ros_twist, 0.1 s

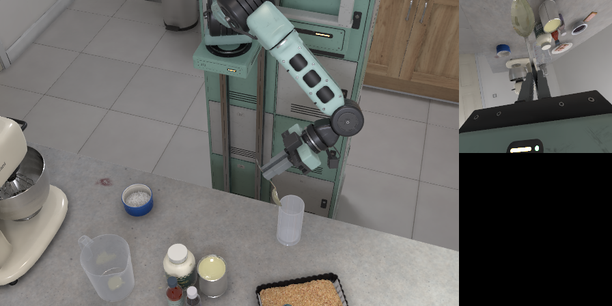R 685 138 295, 45 -68 -59, 86 51 6, 10. Camera 1499 341 1260, -64 -23 -73, -32 95 -2

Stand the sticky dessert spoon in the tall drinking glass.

twist: {linear: {x: -0.058, y: 0.119, z: 0.000}, angular: {x: -0.33, y: -0.02, z: 0.36}}
gripper: {position: 0.000}
